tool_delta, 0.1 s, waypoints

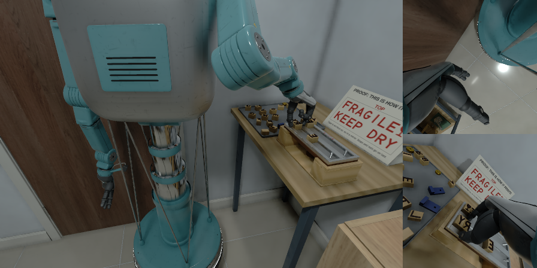R 336 368 660, -1 100 0, 98 1 18, 20, tips 15 22 124, 15 70 126, 6 44 68. L -435 726 611, -4 57 -82, 25 -79 -56, 96, tips 15 12 123, 21 -106 124, 4 -106 125. Base. Camera 1268, -1 52 85, 100 3 0

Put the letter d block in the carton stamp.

R500500498500500500499t500501500i500500500m500500504 L500500500500500500500t500500500 B500500500
